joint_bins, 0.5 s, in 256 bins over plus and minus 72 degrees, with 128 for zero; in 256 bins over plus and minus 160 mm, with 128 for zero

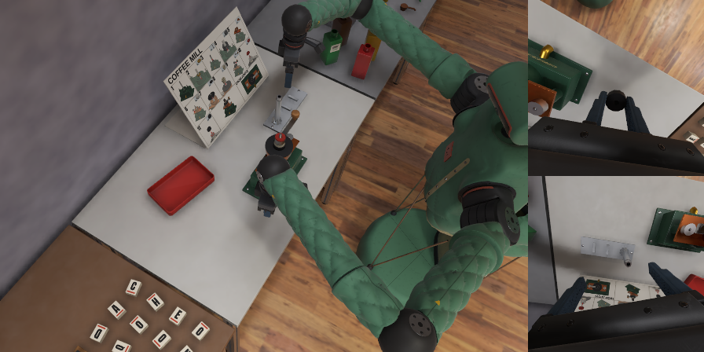R joints 95 42 -66 105 -79 115 -114, 716 -187 248, 0 0 -100, 0 100 0, 110. L joints 127 51 -118 110 111 -84 45, 714 271 145, 0 0 -100, 13 99 0, 33. Torso joints 481. Camera 691 897 1384, 4 -51 -86, -99 -15 4

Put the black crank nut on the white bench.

128 128 128 128 128 128 128 255 119 132 125 132 117 136 105 52 129
